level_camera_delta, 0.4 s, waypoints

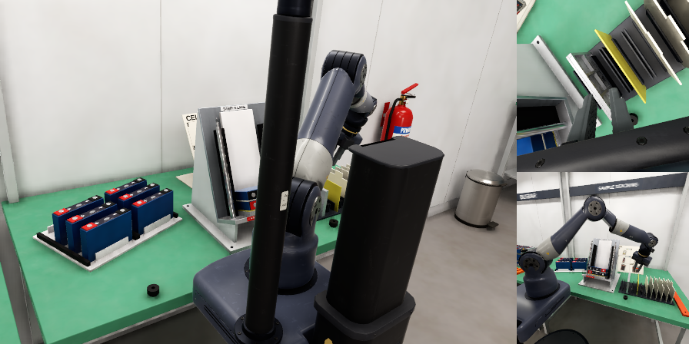R 289 516 1339, -30 94 13, 93 26 26, 19. Base. Camera 704, 3 40 92, 100 -8 0

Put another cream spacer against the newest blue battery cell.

R551529560493462466500
